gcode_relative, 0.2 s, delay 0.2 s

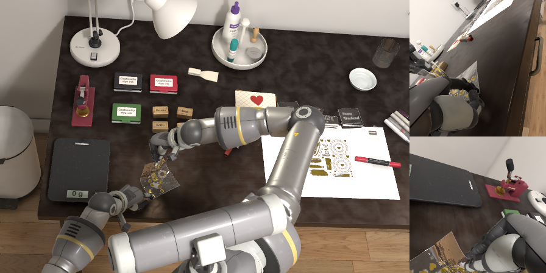R 596 -296 837, -8 15 -98, 99 8 -7, 0, tips 13 34 106, 18 42 105, 4 40 107, -11 38 103, -23 40 92. L 546 -170 759, 0 -15 -99, -3 99 -15, 0, tips 27 -66 79, 24 -92 102, 4 -34 54, -8 -32 50, -18 -32 46. Camera -20 426 2360, 31 -48 -82, -72 -68 12

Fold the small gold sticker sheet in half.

T1 G91 G1 X-3.4 Y0.5 Z-0.6 A-0.7 B-2.0 C-1.0 S0.0
